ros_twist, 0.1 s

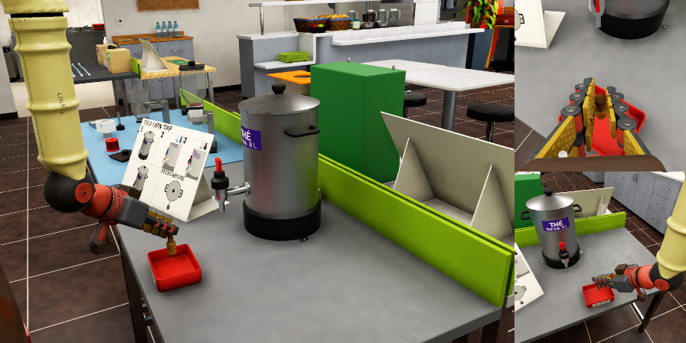R 537 162 122, 74 24 -63, 30 -95 0, 13. Base. Camera 125 -663 583, 59 72 -35, 76 -65 -4

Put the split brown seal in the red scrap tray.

twist: {linear: {x: -0.003, y: -0.003, z: -0.111}, angular: {x: 0.00, y: 0.00, z: 0.00}}
gripper: {position: 0.000}
cmd_vel: {linear: {x: 0.000, y: 0.000}, angular: {z: 0.00}}
